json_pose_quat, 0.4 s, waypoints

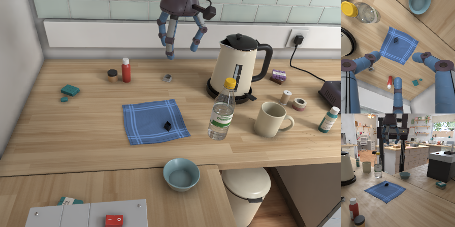R 834 30 308, 0 0 -100, 65 76 0, 67, tips 0 -46 147, 34 19 147, -34 19 147. Camera 484 544 623, 42 -63 -66, -79 -61 7
{"arm": {"position": [0.834, 0.030, 0.308], "rotation": [0.000, -0.347, -0.938, -0.001], "gripper": 0.067, "thumb": [0.000, -0.046, 0.147], "index": [0.034, 0.019, 0.147], "middle": [-0.034, 0.019, 0.147]}}

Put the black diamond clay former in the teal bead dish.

{"arm": {"position": [0.851, 0.015, 0.308], "rotation": [0.001, -0.378, -0.926, -0.001], "gripper": 0.044, "thumb": [0.000, -0.039, 0.147], "index": [0.031, 0.017, 0.147], "middle": [-0.031, 0.017, 0.147]}}
